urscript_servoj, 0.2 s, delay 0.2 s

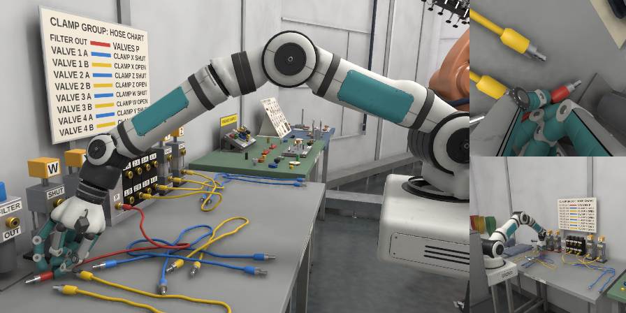R joints -22 59 64 30 39 10, 746 366 17, 21 42 -88, 97 -18 15, 15, tips 0 -8 146, -20 7 93, 16 22 147, -6 10 147, 12 4 124. Torso joints 670. Base. Camera 159 806 393, 40 -89 -22, -91 -41 1
servoj([-0.3890, 1.0236, 1.1230, 0.5160, 0.6764, 0.1795])
rq_move(231)
set_thumb([0.000, -0.008, 0.146])
set_index([-0.020, 0.007, 0.093])
set_middle([0.016, 0.022, 0.147])
set_ring([-0.006, 0.010, 0.147])
set_little([0.012, 0.004, 0.124])
set_torso([0.670])
set_base([0.000, 0.000, 0.0000])

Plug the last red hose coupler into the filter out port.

servoj([-0.3890, 1.0271, 1.1200, 0.5169, 0.6771, 0.1792])
rq_move(255)
set_thumb([0.000, -0.006, 0.146])
set_index([-0.020, 0.007, 0.094])
set_ring([-0.002, -0.001, 0.144])
set_little([0.013, 0.004, 0.124])
